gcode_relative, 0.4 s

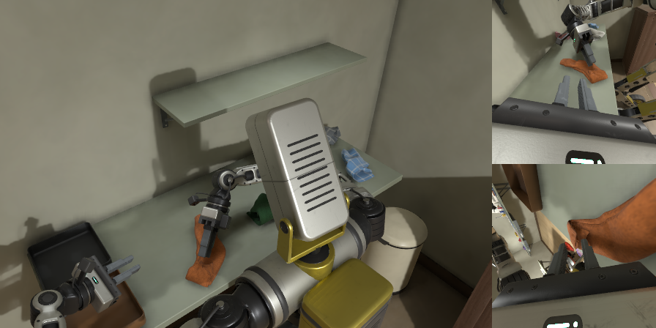R 331 79 57, -38 65 -66, 33 -57 -75, 28. L 353 275 141, 20 -94 -28, -91 -8 -40, 17. Base. Camera -303 468 917, 61 -52 -60, -65 -76 0

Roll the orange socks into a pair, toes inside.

T1 G91 G1 X-6.9 Y8.7 Z8.4 A-9.8 B-5.9 C0.5 S30.9
